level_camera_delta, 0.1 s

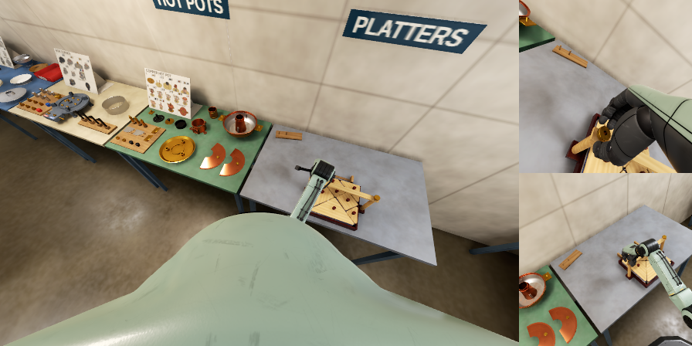R 287 790 478, 1 100 -1, 47 1 88, 34, tips 20 30 148, 30 82 150, 8 83 150, -13 48 80. Base. Camera 1792, 0 84 54, 100 0 0

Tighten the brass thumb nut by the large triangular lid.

R500500500501468501500t500500500i500500500m500501500r500501499 B500500500
